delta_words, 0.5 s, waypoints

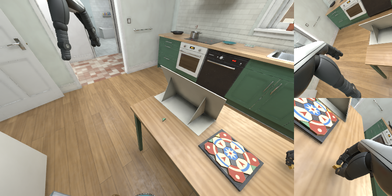R 636 497 121, 0 100 0, -35 0 94, 5, tips 15 38 124, 24 58 125, 6 57 125. L -169 73 284, 0 100 0, -19 0 -98, 96, tips 15 12 123, 21 -106 124, 4 -106 125. Base. Camera 542, 0 67 75, 100 0 0

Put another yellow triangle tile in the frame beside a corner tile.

R left 167 up 18 near 23 ccw 6 close 5t501510497i499495499m500496498 L right 0 B500500500
